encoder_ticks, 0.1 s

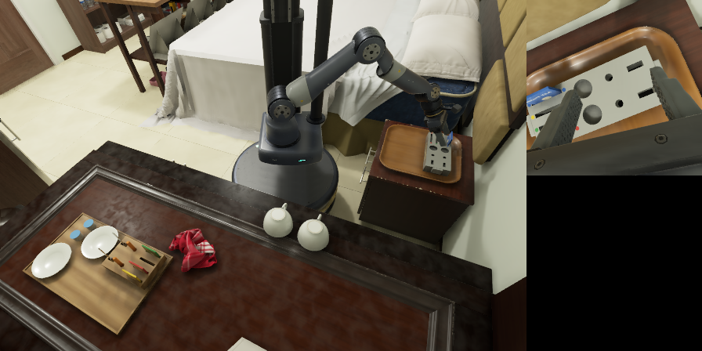R joints -95 60 62 -36 32 58, 73 685 163, 27 52 -81, 89 -46 0, 72. Torso joints 165. Base. Camera 1010 52 996, -65 -11 -75, -8 99 -8
972,2730,2752,1643,2409,2712,72,165,0,0,2048

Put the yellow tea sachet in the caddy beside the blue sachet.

1017,2648,2877,1606,2379,2763,72,165,0,0,2048
